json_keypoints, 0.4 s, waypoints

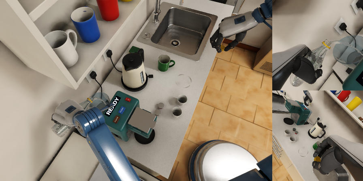R 621 129 297, 4 -3 -100, 42 91 -1, 17, tips 21 43 176, 33 76 177, 7 86 177, -15 61 80, -31 60 72. L 516 947 215, 2 30 -95, -84 -51 -18, 0, tips 22 -49 173, 31 -74 177, 6 -67 174, -17 -70 170, -39 -90 155. Camera 166 699 979, 47 -10 -88, -30 -95 -5
{"right": {"points": [616.3, 132.4, 416.7, 612.8, 112.0, 297.0, 628.5, 146.1, 296.6], "thumb": [20.7, 42.6, 175.8], "index": [32.6, 76.4, 176.7], "middle": [7.3, 86.3, 177.4], "ring": [-14.5, 60.7, 79.7], "little": [-31.3, 59.5, 72.4]}, "left": {"points": [513.7, 911.1, 329.0, 507.4, 942.4, 212.9, 524.3, 952.5, 216.5], "thumb": [22.3, -49.1, 173.3], "index": [30.7, -73.7, 177.0], "middle": [6.1, -66.8, 174.0], "ring": [-16.7, -70.4, 170.5], "little": [-38.6, -90.1, 154.8]}}

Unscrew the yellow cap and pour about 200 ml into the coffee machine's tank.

{"right": {"points": [616.1, 132.4, 416.8, 615.8, 119.1, 297.1, 625.1, 139.2, 296.9], "thumb": [20.9, 71.1, 166.1], "index": [30.8, 67.3, 173.1], "middle": [7.3, 66.1, 167.3], "ring": [-14.8, 61.1, 79.3], "little": [-30.3, 58.6, 72.8]}, "left": {"points": [515.3, 908.6, 333.0, 506.8, 944.3, 218.3, 523.8, 954.3, 221.9], "thumb": [24.9, -74.6, 165.0], "index": [28.7, -56.7, 171.0], "middle": [6.1, -65.8, 174.0], "ring": [-16.7, -70.6, 170.6], "little": [-39.0, -87.4, 154.4]}}
